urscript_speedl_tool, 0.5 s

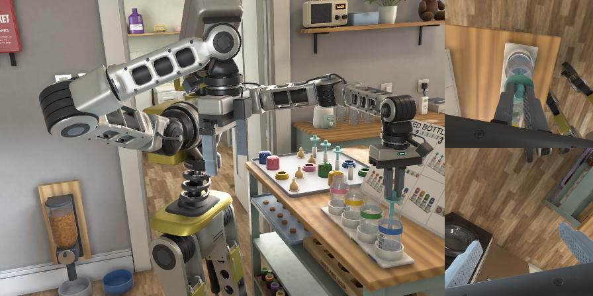R -3 231 713, 0 100 0, 48 0 88, 110. L 397 412 930, 0 100 1, -99 0 -13, 14. Base. Camera 598, -2 28 96, 100 6 0

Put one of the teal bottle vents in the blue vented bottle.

speedl(in_tool([0.000, 0.000, 0.000, 0.00, 0.00, 0.00]), a=5) # right
rq_move(0) # right
speedl(in_tool([-0.001, -0.001, 0.069, 0.00, 0.00, 0.00]), a=5) # left
rq_move(255) # left
set_base([0.000, 0.000, 0.000])
